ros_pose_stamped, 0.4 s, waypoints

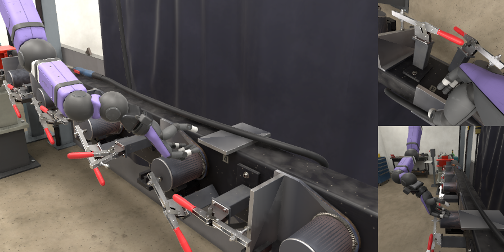R 607 253 1025, 32 95 0, 8 -3 -100, 42, tips 15 19 122, 21 76 123, 4 76 123, -12 77 120, -27 78 107. Base. Camera 1280 -346 1436, -70 61 -38, 65 76 0
pose: {position: {x: 0.6066, y: 0.2526, z: 1.0252}, orientation: {x: -0.702, y: 0.086, z: -0.146, w: 0.692}}
gripper: {position: 0.0416}
thumb: {thumb_x: 0.0152, thumb_y: 0.0195, thumb_z: 0.1223}
index: {index_x: 0.0206, index_y: 0.0763, index_z: 0.1233}
middle: {middle_x: 0.0040, middle_y: 0.0758, middle_z: 0.1229}
ring: {ring_x: -0.0124, ring_y: 0.0766, ring_z: 0.1198}
little: {little_x: -0.0274, little_y: 0.0782, little_z: 0.1071}
base: {forward: 0.0000, left: 0.0000, turn_left: 0.000}

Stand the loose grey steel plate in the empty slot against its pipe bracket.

pose: {position: {x: 0.6067, y: 0.2526, z: 0.9969}, orientation: {x: -0.702, y: 0.087, z: -0.146, w: 0.692}}
gripper: {position: 0.0409}
thumb: {thumb_x: 0.0154, thumb_y: 0.0193, thumb_z: 0.1223}
index: {index_x: 0.0208, index_y: 0.0762, index_z: 0.1234}
middle: {middle_x: 0.0040, middle_y: 0.0746, middle_z: 0.1226}
ring: {ring_x: -0.0125, ring_y: 0.0774, ring_z: 0.1198}
little: {little_x: -0.0273, little_y: 0.0784, little_z: 0.1072}
base: {forward: 0.0000, left: 0.0007, turn_left: 0.000}
